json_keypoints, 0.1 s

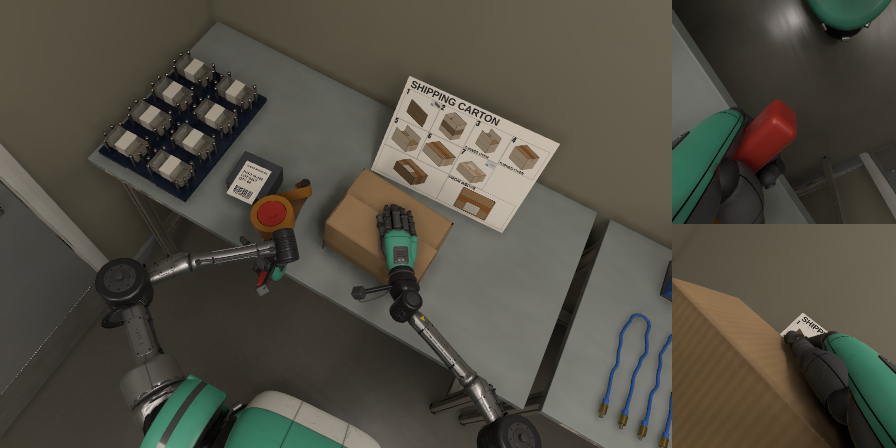R 642 46 979, 57 29 -77, 68 35 64, 1, tips 41 98 90, 20 113 121, 3 116 124, -13 112 120, -33 106 101. L 437 321 901, -5 81 -59, -6 59 81, 37, tips -23 18 110, 19 -32 76, 5 -36 68, -8 -30 66, -27 -62 112. Base. Camera 96 20 2122, 41 12 -91, 44 -90 8
{"right": {"points": [573.8, 11.6, 1070.9, 635.1, 42.6, 971.9, 649.5, 50.0, 985.5], "thumb": [40.5, 98.1, 89.9], "index": [20.2, 113.0, 121.1], "middle": [3.4, 115.6, 123.7], "ring": [-13.2, 111.8, 120.2], "little": [-32.8, 105.7, 101.3]}, "left": {"points": [443.1, 224.8, 971.8, 434.8, 338.1, 923.9, 438.3, 304.8, 878.1], "thumb": [-23.1, 17.7, 109.7], "index": [19.5, -32.5, 76.4], "middle": [4.5, -35.6, 67.8], "ring": [-8.3, -30.4, 66.0], "little": [-27.1, -62.0, 111.7]}, "base": [0.0, 0.0, 0.000]}

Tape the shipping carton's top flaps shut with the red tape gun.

{"right": {"points": [574.7, 11.9, 1067.3, 635.3, 42.7, 967.9, 649.1, 49.8, 980.5], "thumb": [39.5, 97.1, 91.9], "index": [15.2, 107.0, 123.1], "middle": [2.4, 106.6, 125.7], "ring": [-12.2, 110.8, 121.2], "little": [-32.7, 106.0, 101.7]}, "left": {"points": [466.2, 213.7, 1005.5, 448.4, 320.2, 946.1, 457.2, 283.7, 904.4], "thumb": [-23.7, 20.6, 108.2], "index": [19.7, -32.5, 76.1], "middle": [4.4, -36.2, 67.0], "ring": [-8.0, -32.0, 62.7], "little": [-26.8, -60.1, 111.6]}, "base": [-0.1, 0.0, 0.000]}
